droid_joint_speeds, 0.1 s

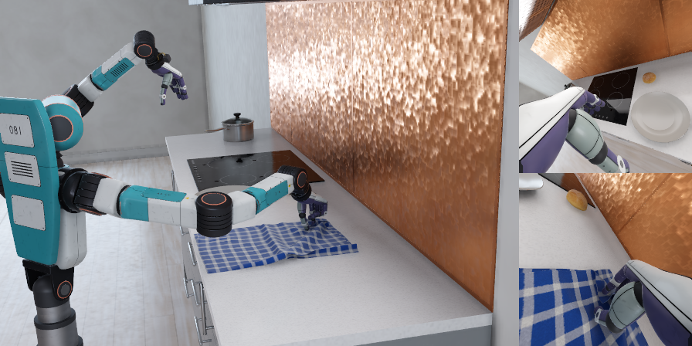R joints 64 74 -51 73 81 -55 -2, 587 -565 926, 6 0 -100, 100 -5 6, 10, tips 15 28 121, 15 68 123, 6 36 87, -9 31 78, -18 33 69. L joints 128 4 -70 61 76 -105 54, 560 -54 1314, 0 0 -100, -100 0 0, 93, tips 15 10 122, 21 -103 119, 4 -105 123, -13 -106 119, -28 -102 98. Torso joints 334. Camera -1073 -1524 1615, 79 55 -26, 56 -83 -5

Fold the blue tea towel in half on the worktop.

[0.06, -0.08, -0.01, -0.11, -0.05, -0.09, -0.04, 0.82, -0.001, -0.017, 0.010, 0.000, 0.011, 0.000, 0.000, 0.000, 0.000, 0.000, 0.000, 0.000, 0.000, 0.000, 0.000, 0.00, -0.01, 0.00, -0.01, 0.00, 0.00, 0.00, 0.00, 0.000, 0.000, 0.000, 0.000, 0.000, 0.000, 0.000, 0.000, 0.000, 0.000, 0.000, 0.000, 0.000, 0.000, 0.000, 0.000]
